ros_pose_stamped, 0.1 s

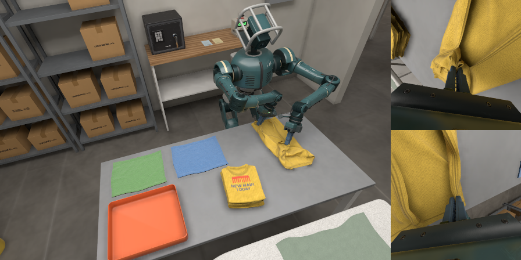R 285 -56 833, 1 -42 -91, 2 -91 42, 3. L 513 0 856, 34 -40 -85, -31 81 -50, 4. Base. Camera 1247 -665 1818, -72 14 -68, 27 96 -9
right_pose: {position: {x: 0.2855, y: -0.0558, z: 0.8334}, orientation: {x: 0.977, y: 0.011, z: 0.001, w: 0.214}}
right_gripper: {position: 0.0033}
left_pose: {position: {x: 0.5128, y: -0.0003, z: 0.8557}, orientation: {x: -0.198, y: 0.942, z: -0.239, w: 0.128}}
left_gripper: {position: 0.0040}
base: {forward: 0.0000, left: 0.0000, turn_left: 0.000}

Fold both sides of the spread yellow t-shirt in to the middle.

right_pose: {position: {x: 0.2852, y: -0.0542, z: 0.8302}, orientation: {x: 0.975, y: 0.011, z: 0.001, w: 0.222}}
right_gripper: {position: 0.0000}
left_pose: {position: {x: 0.5131, y: 0.0040, z: 0.8504}, orientation: {x: -0.213, y: 0.939, z: -0.242, w: 0.124}}
left_gripper: {position: 0.0000}
